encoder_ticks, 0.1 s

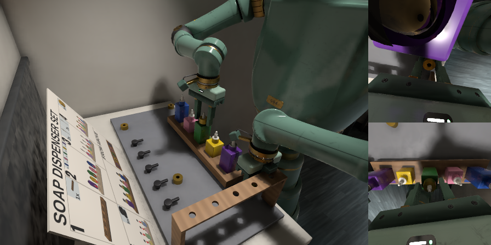R joints 59 33 -80 119 100 -117 109, 335 -108 134, 0 0 -100, 21 -98 0, 45. L joints 50 34 -89 112 -162 98 140, 310 120 27, 0 0 -100, -100 0 0, 29. Torso joints 451. Base. Camera 687 368 493, -42 -73 -54, -88 48 4
2716,2429,1137,3405,3183,722,3284,45,2617,2439,1031,3317,204,3168,3644,29,451,0,0,2048

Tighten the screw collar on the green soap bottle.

2733,2430,1137,3415,3206,712,3274,45,2617,2439,1031,3317,204,3168,3644,0,451,0,0,2048
